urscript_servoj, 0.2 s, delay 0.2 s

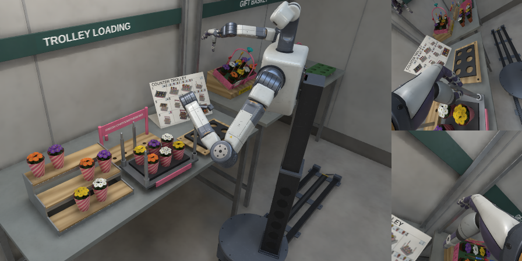R joints 88 82 -82 114 -145 69 -109, 579 -480 485, 37 -21 -91, 78 -45 43, 96, tips 15 -12 123, 21 106 124, 4 106 125, -13 107 122, -28 104 102. L joints 17 44 -24 121 77 -83 -40, 394 161 260, -1 -2 -100, -10 99 -2, 9, tips 15 -34 124, 24 -57 126, 6 -59 125, -9 -40 61, -20 -38 54. Torso joints 932. Base. Camera -88 1512 1132, 29 -80 -53, -93 -37 6
servoj([1.5429, 1.4250, -1.4314, 1.9917, -2.5265, 1.2062, -1.9056]) # right
rq_move(0) # right
set_thumb([0.015, -0.012, 0.123]) # right
set_index([0.021, 0.106, 0.124]) # right
set_middle([0.004, 0.106, 0.125]) # right
set_ring([-0.013, 0.107, 0.122]) # right
set_little([-0.028, 0.104, 0.102]) # right
servoj([0.2974, 0.7702, -0.4119, 2.1204, 1.3447, -1.4418, -0.6947]) # left
rq_move(231) # left
set_thumb([0.015, -0.034, 0.124]) # left
set_index([0.024, -0.057, 0.126]) # left
set_middle([0.006, -0.059, 0.125]) # left
set_ring([-0.009, -0.040, 0.061]) # left
set_little([-0.020, -0.038, 0.054]) # left
set_torso([0.932])
set_base([0.000, 0.000, 0.0000])

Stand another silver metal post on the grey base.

servoj([0.2785, 0.7681, -0.4194, 2.1074, 1.3302, -1.4219, -0.7156]) # left
rq_move(255) # left
set_thumb([0.017, -0.050, 0.119]) # left
set_index([0.022, -0.049, 0.123]) # left
set_middle([0.006, -0.052, 0.122]) # left
set_ring([-0.010, -0.040, 0.061]) # left
set_base([0.000, 0.000, -0.0002])
